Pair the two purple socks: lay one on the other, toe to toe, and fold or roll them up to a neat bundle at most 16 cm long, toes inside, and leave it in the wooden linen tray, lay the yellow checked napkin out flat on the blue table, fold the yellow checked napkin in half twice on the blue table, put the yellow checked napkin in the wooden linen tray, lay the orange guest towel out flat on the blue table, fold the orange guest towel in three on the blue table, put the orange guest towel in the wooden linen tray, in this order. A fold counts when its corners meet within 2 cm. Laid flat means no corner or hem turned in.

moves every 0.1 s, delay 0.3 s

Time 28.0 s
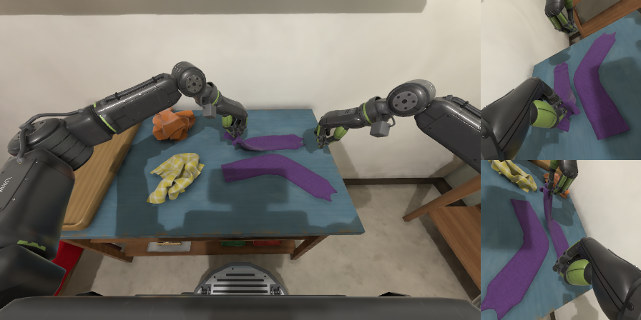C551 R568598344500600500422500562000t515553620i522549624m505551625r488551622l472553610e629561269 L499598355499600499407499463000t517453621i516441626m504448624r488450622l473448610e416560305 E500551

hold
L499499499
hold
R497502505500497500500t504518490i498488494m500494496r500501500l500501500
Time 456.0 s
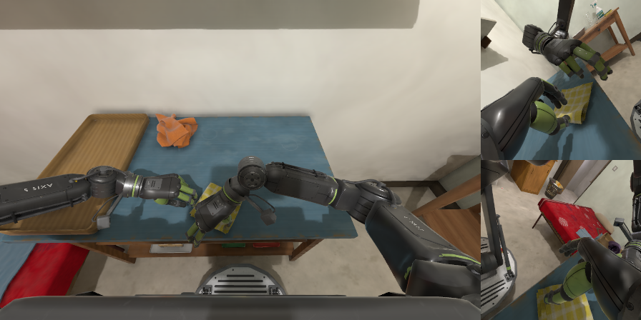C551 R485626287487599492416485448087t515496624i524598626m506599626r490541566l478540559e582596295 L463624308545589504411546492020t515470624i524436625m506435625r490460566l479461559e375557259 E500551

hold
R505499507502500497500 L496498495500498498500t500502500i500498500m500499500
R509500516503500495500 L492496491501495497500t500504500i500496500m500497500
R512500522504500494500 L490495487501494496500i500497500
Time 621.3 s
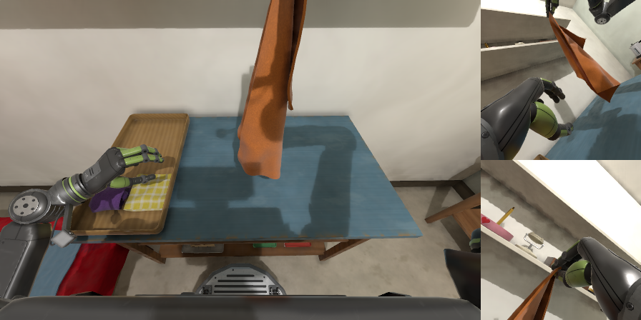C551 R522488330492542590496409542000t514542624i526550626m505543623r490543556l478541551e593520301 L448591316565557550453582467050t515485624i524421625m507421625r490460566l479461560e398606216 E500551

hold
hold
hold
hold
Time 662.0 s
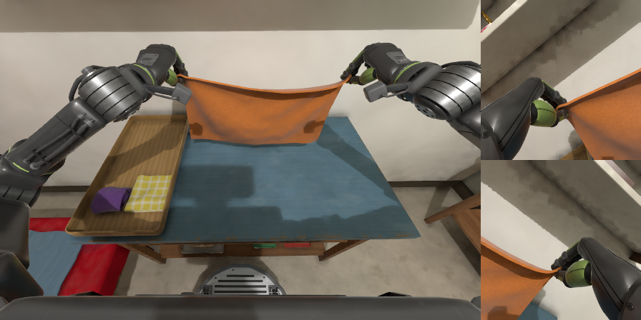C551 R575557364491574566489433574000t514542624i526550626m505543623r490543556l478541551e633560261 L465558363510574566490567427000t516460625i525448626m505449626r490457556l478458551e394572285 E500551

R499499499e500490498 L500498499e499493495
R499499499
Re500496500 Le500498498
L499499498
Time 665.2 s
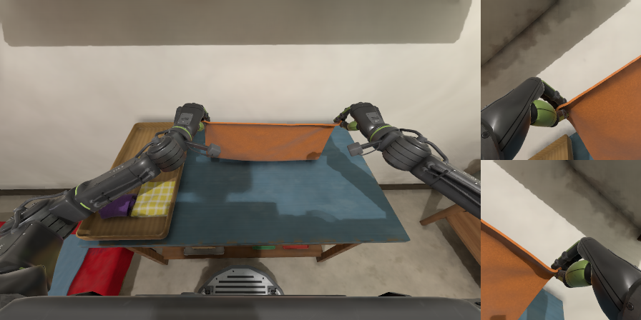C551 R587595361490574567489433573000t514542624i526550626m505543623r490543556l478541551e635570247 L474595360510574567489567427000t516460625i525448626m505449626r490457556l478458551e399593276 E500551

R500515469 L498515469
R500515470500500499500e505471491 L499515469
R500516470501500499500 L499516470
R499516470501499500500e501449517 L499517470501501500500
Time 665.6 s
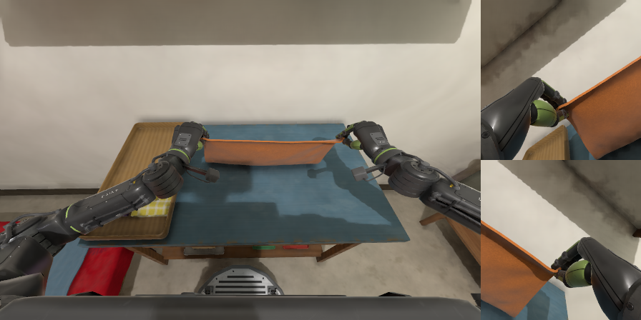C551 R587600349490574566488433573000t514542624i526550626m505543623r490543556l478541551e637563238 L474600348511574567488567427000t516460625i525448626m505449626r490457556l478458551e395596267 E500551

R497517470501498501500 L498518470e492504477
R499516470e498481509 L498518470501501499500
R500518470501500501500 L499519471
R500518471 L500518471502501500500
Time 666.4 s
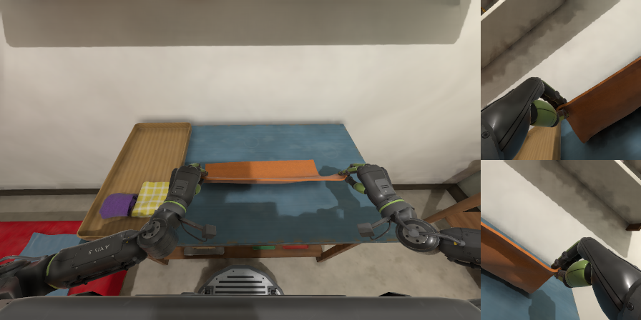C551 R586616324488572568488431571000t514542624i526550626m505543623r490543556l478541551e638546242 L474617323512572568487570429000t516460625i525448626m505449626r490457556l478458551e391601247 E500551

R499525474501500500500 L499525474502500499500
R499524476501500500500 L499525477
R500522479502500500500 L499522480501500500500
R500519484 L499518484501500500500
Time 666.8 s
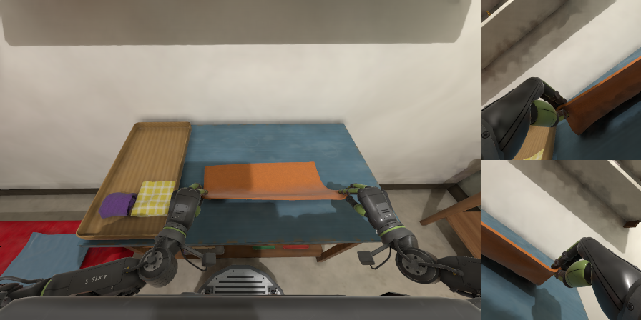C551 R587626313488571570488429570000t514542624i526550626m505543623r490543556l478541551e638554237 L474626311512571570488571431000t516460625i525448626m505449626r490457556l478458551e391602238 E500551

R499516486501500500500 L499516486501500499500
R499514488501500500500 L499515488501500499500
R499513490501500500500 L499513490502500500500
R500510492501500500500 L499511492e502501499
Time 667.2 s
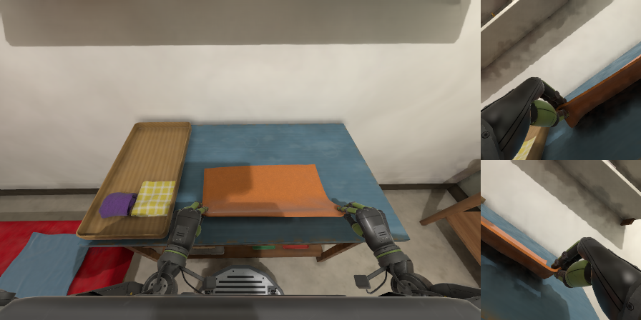C551 R587635305488569571488428568000t514542624i526550626m505543623r490543556l478541551e637562231 L474635303513569571488573432000t516460625i525448626m505449626r490457556l478458551e392603233 E500551

R500508494501500501500 L499508494501500500500
R499504497 L499504497
hold
L499500501
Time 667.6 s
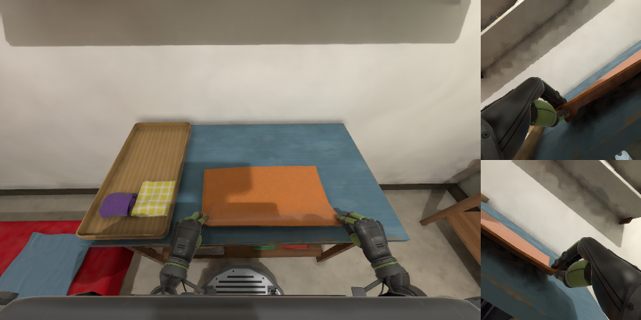C551 R587641300487567573488426566000t514542624i526550626m505543623r490543556l478541551e636567227 L474641299513567573488574434000t516460625i525448626m505449626r490457556l478458551e393604232 E500551

hold
hold
hold
R500500502 L499500501
L499500502
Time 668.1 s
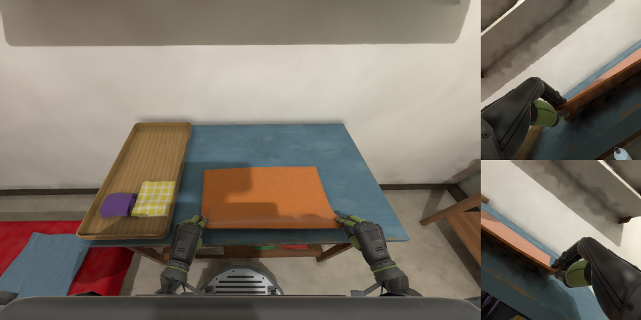C551 R586641300487567573489426566000t514542624i526550626m505543623r490543556l478541551e636568226 L474642299513567573488574434000t516460625i525448626m505449626r490457556l478458551e393604232 E500551

R500500502
hold
R500499501
hold
hold
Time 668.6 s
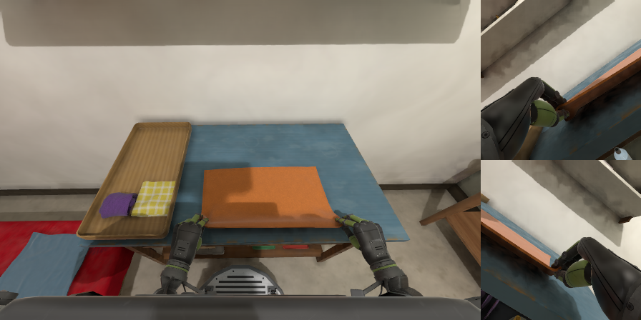C551 R587641300487567573489426566000t514542624i526550626m505543623r490543556l478541551e636568226 L474642299513567573488574434000t516460625i525448626m505449626r490457556l478458551e393604232 E500551

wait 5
R500502499501500500500 L499502500501500499500
R500504498 L499505500
R500506498501500500500 L499507499501500500500
R500507497501500500500 L499507498501500500500
R500507496501500500500 L499507497
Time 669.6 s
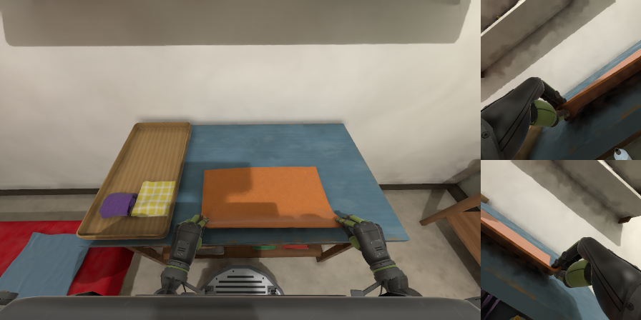C551 R587642300487567573489425566000t514542624i526550626m505543623r490543556l478541551e635569225 L474643299514566574489575435000t516460625i525448626m505449626r490457556l478458551e393605232 E500551

R500507497501500500500 L499507498501500500500
R500506497501500500500 L499506499
R500505498501500500500 L499505499501500499500
L499503499
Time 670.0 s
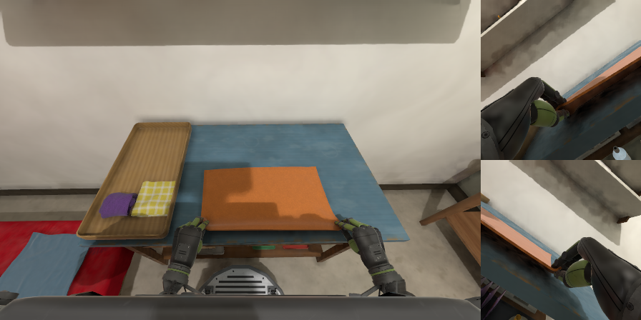C551 R587646298487565575489424564000t514542624i526550626m505543623r490543556l478541551e634573223 L474646298513565575489576436000t516460625i525448626m505449626r490457556l478458551e394606231 E500551

R499500500
hold
L499500501
hold
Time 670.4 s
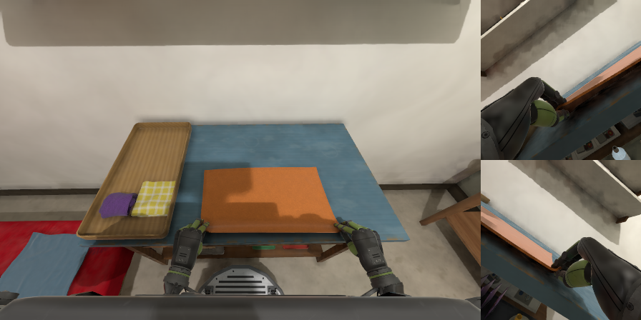C551 R587647297487564575489424564000t514542624i526550626m505543623r490543556l478541551e633574222 L474647297514564576489577437000t516460625i525448626m505449626r490457556l478458551e395606231 E500551

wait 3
R500498501 L499498501499500500500
R500497501498500499500t502516494i495490496m500498499r500499502l500500501 L498497501498500501500t501481493i496510496m500508495r500500501l500501501
R500497500t501500498i499504500m501511501r500498504l501499505 L498497500498500501500t499497498i498498499m501496498r500501504l501503503
R500497499498499500500t501497500m501511502r500498508 L497498499498500500500t499501499i499497499m501496499r500501506l501502507
R502498497498499500500t501484500i499515499m501523503r500499505l501498506 L496498497498501500500t499515500i500487500m501486500r500502508l501502507
R503498495498499499500t500490502i498507499m500510503l500499504 L495498495498502500500t499509500i500495499m500494500
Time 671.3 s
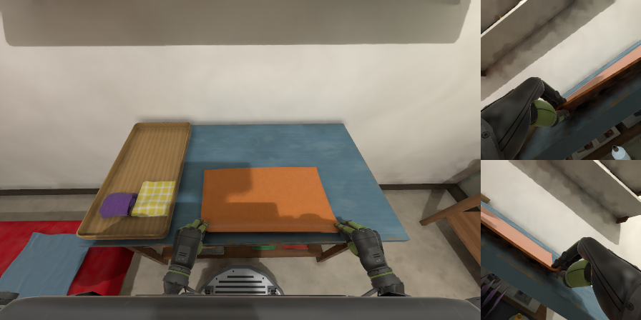C551 R587646297487566574488425565000t514542624i525552626m506545623r490542558l478541552e634573223 L473646297513566574489575435000t516459625i524446627m506447626r490458557l478459552e394605231 E500551

R504498492498499499500t500486501i498515498m500513501r500500502l500499503 L494498491498502500500t499514500i500489499m500488500
R505498489498498500500t500495500i497509498m500504499l500500502 L492499488498501500500t500504500i500497500m500497500r500500502l500500501
R505498488498498500500t500494499i498511498m500508499r500500502 L492498488499501500500t500506500i500494500m500494500
R505498489t500496499i498508499m500507499r500500502 L493498488499502501500t500504500i500496500m500496500
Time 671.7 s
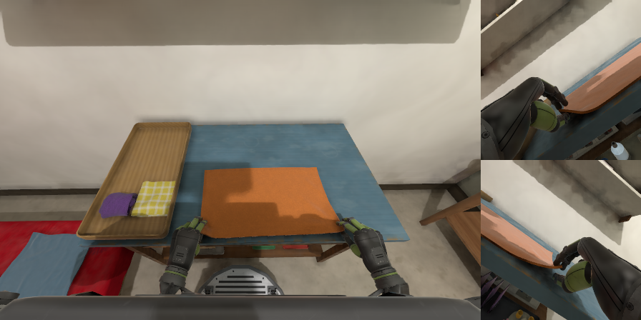C551 R588646295487568572487426566017t515531625i524563625m506562626r490541563l479539558e635569225 L472646295514568572487574434017t515469624i524438626m506437625r490460565l479461559e391603230 E500551

R504496490498498499500t500497500i499506500m500506500 L494497489497503501500
R503494490497497499500t500497501i500504501m500505500 L495494490497503501500t500503500i500497500m500497500
R502492491496496499500i501501501 L495492490497503501500i500498500
R501491491496496499500t500498500i501500501m501503500 L496491490496503501500t500503500i500497500m500498500
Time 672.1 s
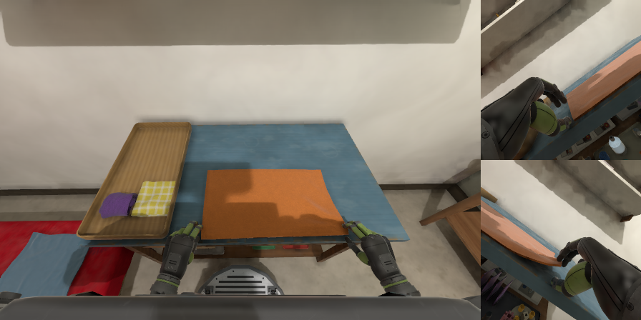C551 R591645290485569570485428568034t515524624i522576623m506572625r490541565l479539560e637564227 L469645290515569570485572432030t515476624i524431625m506430625r490459566l479461559e388598229 E500551

R501489492497497499500i501498501m501501500 L496490491496504500500t500502500
R501489493497497499500t500498500m501502500 L497490492497504500500t500503500i500497500m500497500
R501491494496497499500t500498500m500501500 L497492494497503501500m500498500
R501493496496497499500i500498501m500500501 L497494495497503501500i500499500
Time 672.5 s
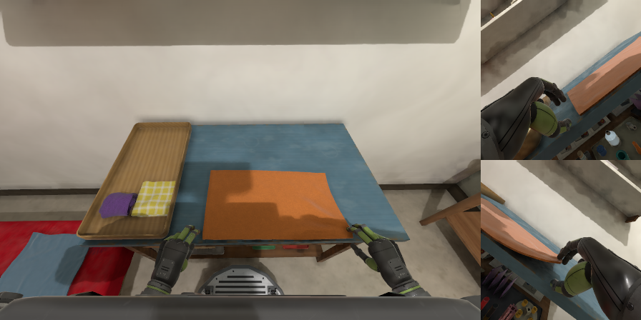C551 R592641285482574565480432571040t515521624i523578625m507576625r490541566l479539560e638556234 L467641284518574565480568429037t515479624i524427625m506428625r490459566l479461559e383592228 E500551

R500496498498498500500i500498500m499498500 L498496497
L499498500499501500500
hold
Rm500499500 L500500501
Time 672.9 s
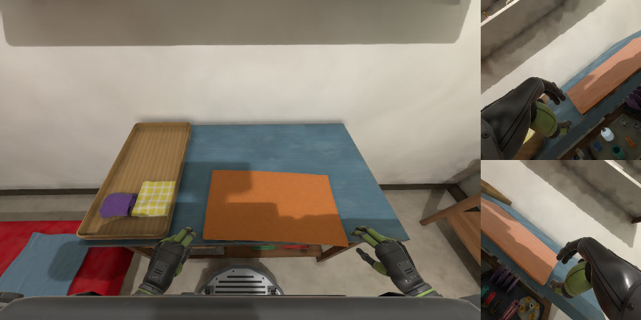C551 R592638283480577561476436573041t515519624i523576626m507576626r490541566l479539560e639550240 L466639282520576562476565428040t515481624i524425625m506426625r490459566l479461559e381587228 E500551

hold
hold
hold
hold
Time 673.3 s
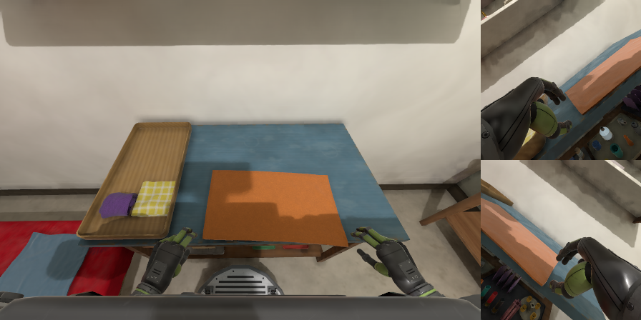C551 R592639283480577561476436573040t515519624i523575625m506575625r490541566l479539560e639550240 L467639282520576561476564427040t515481624i524425625m506426625r490459566l479461559e380587229 E500551

hold
R498495509496501499500t500497500i500503500m500503500
R496491518493503498500t500494500i500506500m500506500
R495489524491503497500
R494488527491503497500t500495500i500505500m500505500
R494487529491504498500t500495500i500504500m500504500e494476522
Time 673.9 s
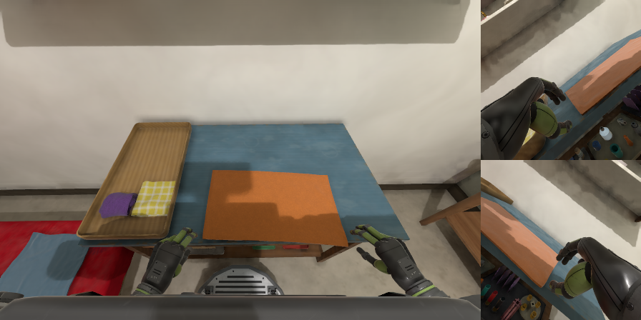C551 R591637286482580557477440577045t515517624i523577625m506577625r490541566l479539560e638546243 L466639282520576561476565427040t515481624i524425625m506426625r490459566l479461559e380587229 E500551

R494488530491504498500t501495500i500504500m500505500
R494491530491503497500t501495500i500504500m500505500
R495493530491503497500t500495500i500505500m500505500
R496497530490503498500e495489512
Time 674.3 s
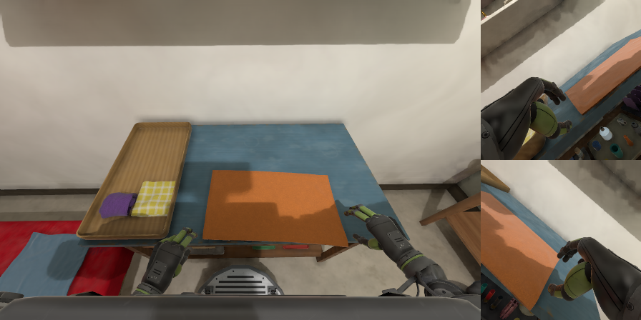C551 R590632298488588546479452585057t515511624i523583625m506583625r490541566l479539560e636536252 L467639282520576561476564427040t515481624i524425625m506426625r490459566l479461559e381587228 E500551

R496500530490502498500t500496500i500504500m500503500
R496504531490501497500e493495520
R496506532490501498500t500497500i500503500m500503500
R495507532489501498500e482491538
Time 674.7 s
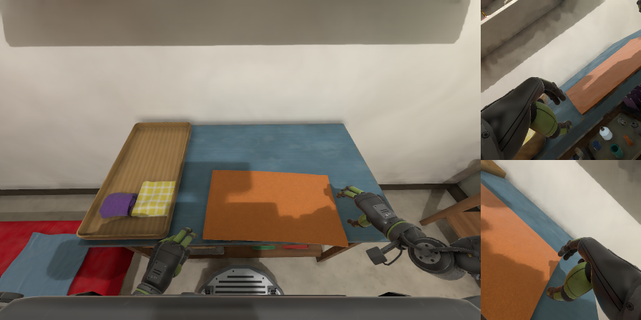C551 R588632312493595532481468593068t515505625i523589625m506589625r490541566l479539560e634532257 L467639282520576561476564427040t515481624i524425625m506426625r490459566l479461559e381587228 E500551

R495508531489501498500t500497500i500503500m500503500 L499499500
R494509529490501498500e473488543
R495508527490501498500t500497500i500503500m500503500
R495506523490501498500e474491531
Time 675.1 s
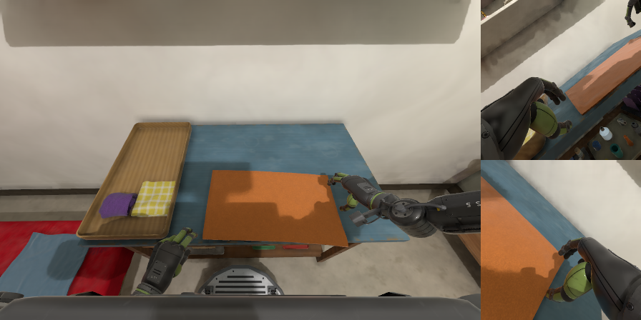C551 R586636324497599516481484597074t515502625i523592625m506592625r490541566l479539560e627528272 L466639281520576561476564427040t515481624i524425625m506426625r490459566l479461559e381587228 E500551

R496504518491501498500t500498500e479493522
R498502509494500498500
R500500503498500499500
hold
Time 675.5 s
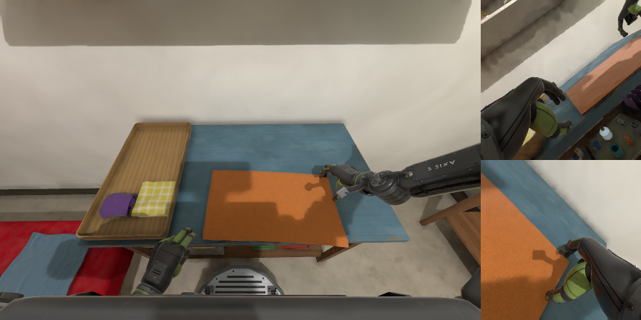C551 R584639333500600502482498598079t515499624i523594625m506594625r490541566l479539560e616524285 L467639281520577561476564427040t515481624i524425625m506426625r490459566l479461559e381587228 E500551

hold
R500499499
hold
R500499498
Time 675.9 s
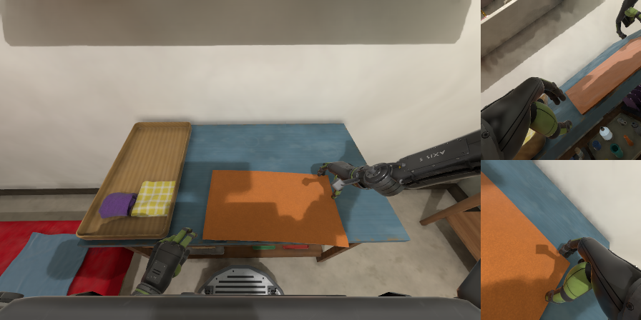C551 R584639333500600501482499598080t515499624i523594625m506594625r490541566l479539560e614523287 L467638281520576561476564427040t515481624i524425625m506426625r490459566l479461559e381587228 E500551

hold
hold
hold
R500501500 L500502500
R500507499e502509499 L500508500e500509502
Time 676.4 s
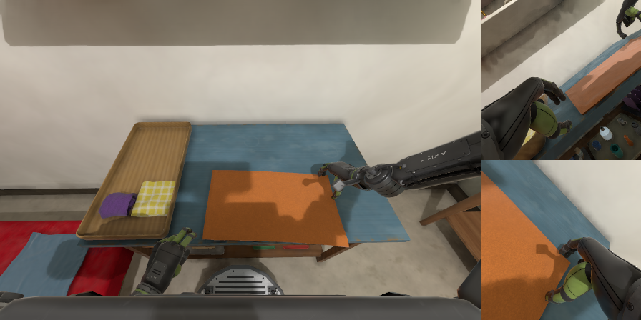C551 R584639333500600501482499598080t515499624i523594625m506594625r490541566l479539560e614523286 L467638281520576561476564427040t515481624i524425625m506426625r490459566l479461559e381587228 E500551

R500514499e501516498 L500514500e500516502
R500516499e500517499 L500516499e499517501
R499510500e500511500 L500510499e500512500
hold
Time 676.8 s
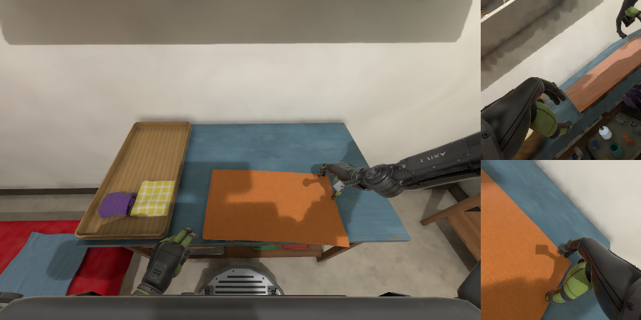C551 R584639332500600501482499598080t515499624i523594625m506594625r490541566l479539560e615524286 L467639281520577561476564427040t515481624i524425625m506426625r490459566l479461559e381587229 E500551

hold
hold
hold
L500500500
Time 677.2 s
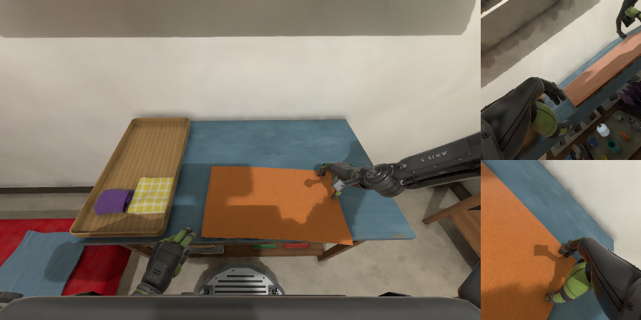C551 R584638333500600501482499598080t515499624i523594625m506594625r490541566l479539560e615523286 L467638281520576561476564427040t515481624i524425625m506426625r490459566l479461559e381587229 E500551

R500500500
R500501500
R500503501
R500504501
R500504501
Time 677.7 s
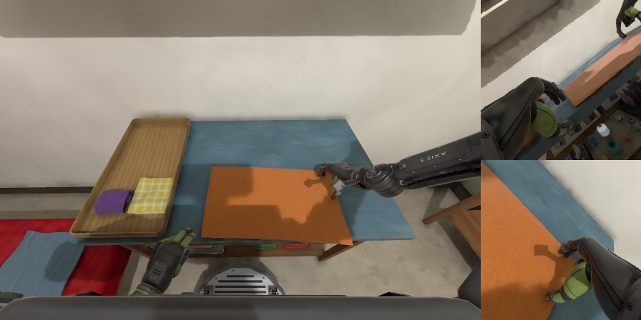C551 R584639333500600501482499598080t515499624i523594625m506594625r490541566l479539560e615524286 L467639281520576561476564427040t515481624i524425625m506426625r490459566l479461559e381587229 E500551

R500504501
R500504500
R500503500
R500502501
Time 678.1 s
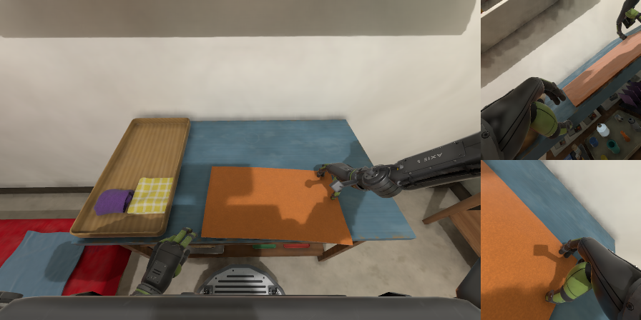C551 R584641333500600501482499598080t515499624i523594625m506594625r490541566l479539560e615526287 L467639281520576561476564427040t515481624i524425625m506426625r490459566l479461559e381587229 E500551

hold
Rt500501500
Rm500501500
hold
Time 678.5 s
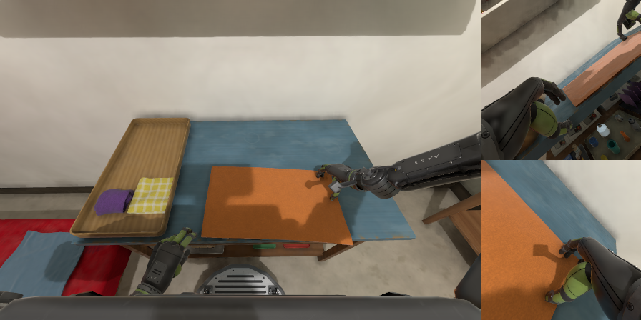C551 R584642334500600501482499598081t515498624i523594625m506594625r490541566l479539560e615527287 L467639281520576561476564427040t515481624i524425625m506426625r490459566l479461559e381587229 E500551

hold
R500500502t500502500
R500500504
R499501506
R499501507
R500500508
R500500508
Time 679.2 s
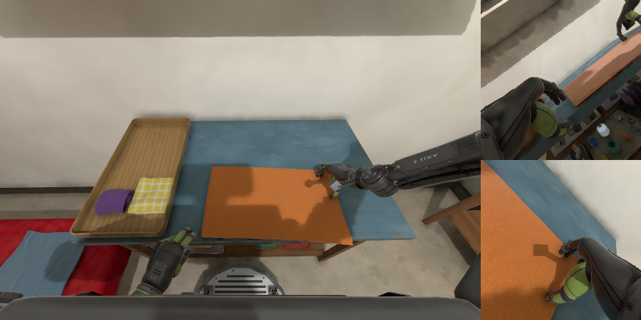C551 R584642336500600501482499598080t515499624i523594625m506594625r490541566l479539560e614527288 L467639281520576561476564427040t515481624i524425625m506426625r490459566l479461559e381587229 E500551

R500500508
R500500507t500502500m500501501
R500500506i501500500
R500500505
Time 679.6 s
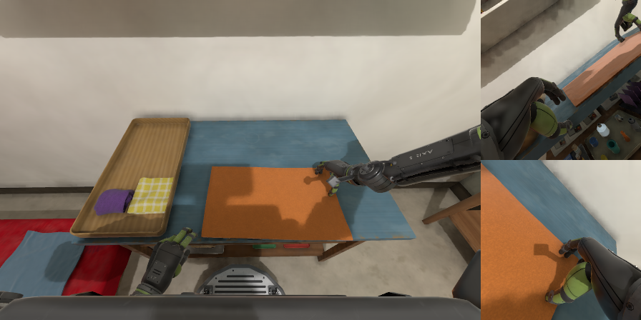C551 R584642338500600501482499598080t515499624i523594625m506594625r490541566l479539560e613527290 L467639281520576561476564427040t515481624i524425625m506426625r490459566l479461559e381587229 E500551

hold
Rt500501501
R500497500i499500500m500501500
R500493500e503496495
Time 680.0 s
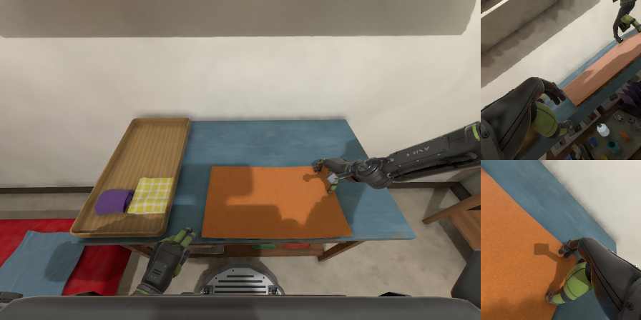C551 R584642341500600501482499598079t515500624i524594625m506594626r490541566l479539560e613528290 L467639281520576561476564427040t515481624i524425625m506426625r490459566l479461559e381587229 E500551

R500489500
R500485499t500499499
R499481497501498500500m500499499
R497478495502495501500
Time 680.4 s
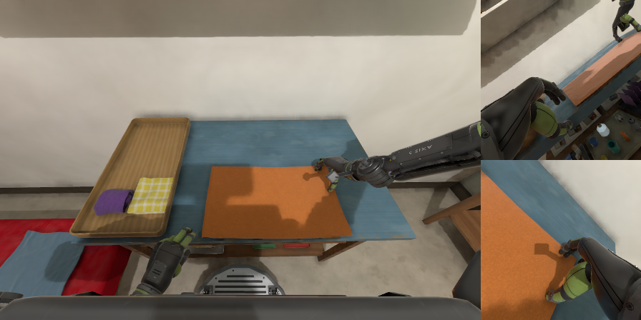C551 R584639340500600501482499598079t515501625i523594625m506595626r490541566l479539560e613525288 L467638281520577561476564427040t515481624i524425625m506426625r490459566l479461559e380587229 E500551

R496474491503494501500t500499500
R495471489503494501500
R494470487503494501500
R493471487503494501500e504479479
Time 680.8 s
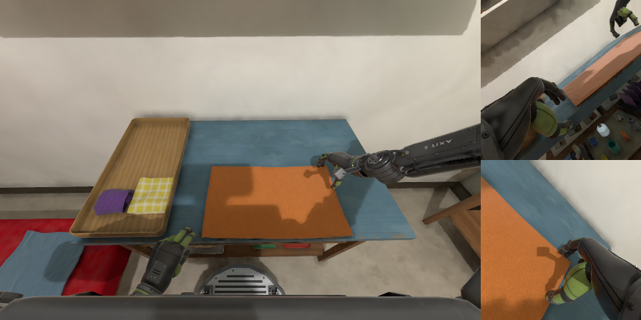C551 R582628338499600505476495597079t515499624i523594625m506594625r490541566l479539560e616519282 L467638281520577561476564427040t515481624i524425625m506426625r490459566l479461559e381587229 E500551

R494475489503494501500
R495481491502495500500
R497490495501497500500
R499496499
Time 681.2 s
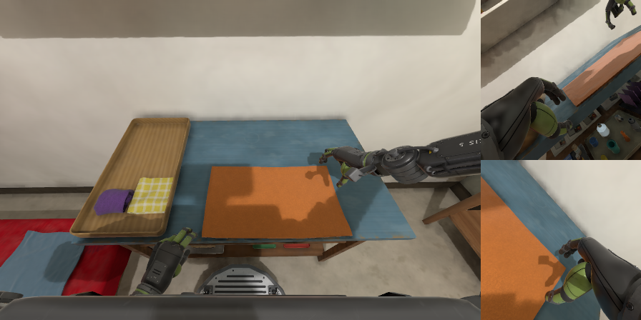C551 R580617333497599510467490594080t515499624i523594625m506594625r490541566l479539560e618511273 L467639281520576561476564427040t515481624i524425625m506426625r490459566l479461559e381587229 E500551

hold
hold
hold
hold
R500499501
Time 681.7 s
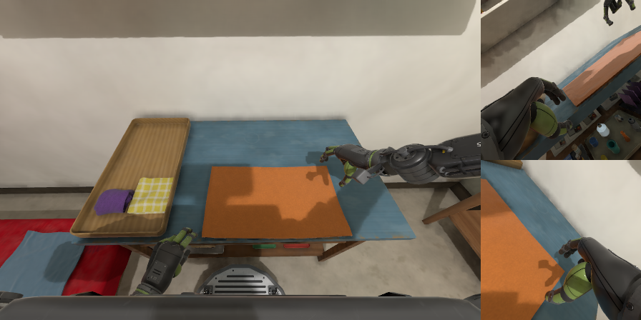C551 R579616332497599510466490593080t515499624i523594625m506594625r490541566l479539560e619510271 L467639281520576561476564427040t515481624i524425625m506426625r490459566l479461559e381587229 E500551

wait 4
R502499500
R506497501501501499500
R509496502503502498500e505501492
R513495502504502497500e508503489
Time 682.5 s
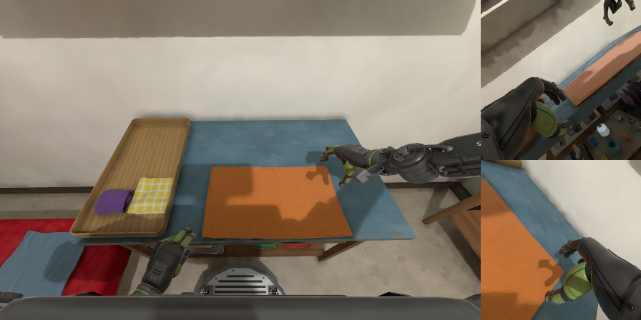C551 R580616333497599510466490593080t515499624i523594625m506594625r490541566l479539560e619510271 L467639281520576561476564427040t515481624i524425625m506426625r490459566l479461559e381587229 E500551

R516494501504503496500e509503486
R519493501504504495500e510503484
R522494500504504494500e510504483
R524494499503504493500e511506481
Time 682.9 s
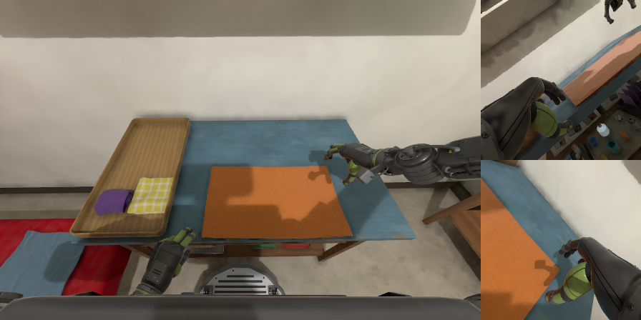C551 R584614334501599514468487594080t515499624i523594625m506594625r490541566l479539560e622511266 L467639281520576561476564427040t515481624i524425625m506426625r490459566l479461559e381587229 E500551

R525495497502505493500e512508479
R525497494502505492500e513510478
R524499491500504492500e513513477
R521503488498504492500e513516477
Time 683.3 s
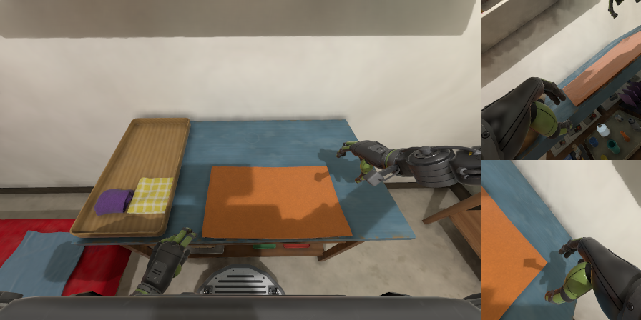C551 R594611334510598519473484595080t515499624i523594625m506594625r490541566l479539560e627513258 L467639281520576561476564427040t515481624i524425625m506426625r490459566l479461559e381587229 E500551

R517506486496503493500e512519479
R511509484494500493500e511522480
R506512482492498494500e511524481
R499514480490495496500e510526484
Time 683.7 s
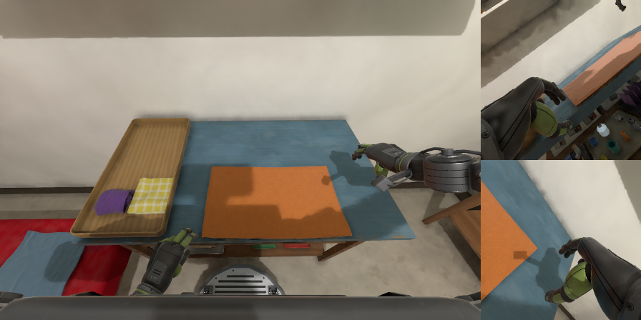C551 R606613328523596516478489597080t515499624i523594625m506594625r490541566l479539560e632520248 L467639282520576561476564427040t515481624i524425625m506426625r490459566l479461559e380587229 E500551

R491515480489492498500e508528487
R483516480488489499500e507531490
R476516481487486501500e505532495
R471513482488482502500e504531497
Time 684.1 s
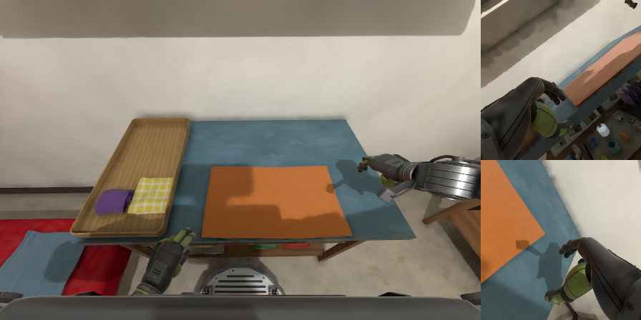C551 R607618321528596507472501596080t515499624i523594625m506594625r490541566l479539560e637532241 L467639282520576561476564427040t515481624i524425625m506426625r490459566l479461559e381588229 E500551

R466511482489479504500
R462507484491477505500
R460505484492475506500
R459501486494474507500e499528508
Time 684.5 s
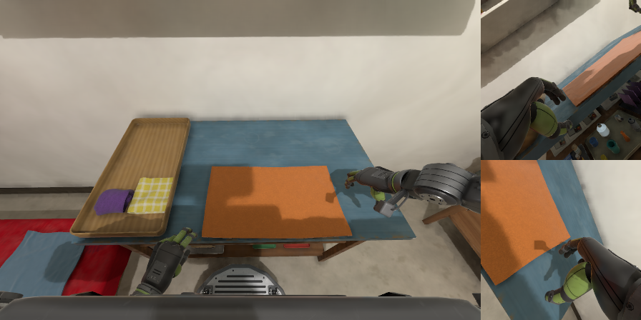C551 R594625311525597495447518583080t515499624i523594625m506594625r490541566l479539560e638545239 L467639282520576561476564427040t515481624i524425625m506426625r490459566l479461559e380587229 E500551

R460498487495474508500
R461495487497473508500
R464495487498474508500e497517512
R468493489499476508500
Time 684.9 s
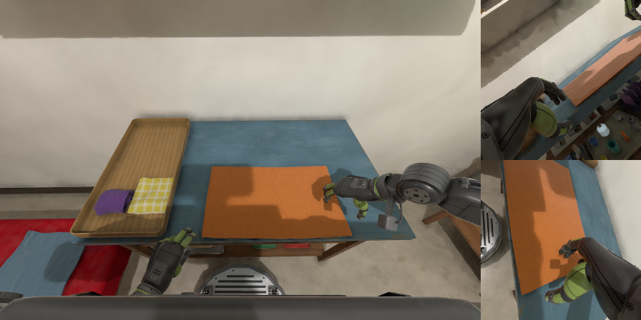C551 R578626305519598494422519560080t515499624i523594625m506594625r490541566l479539560e638556242 L467639282520576561476564427040t515481624i524425625m506426625r490459566l479461559e380587229 E500551

R472492490500479507500
R475492490501481507500e496510510
R480492492501484506500
R485494493501487505500
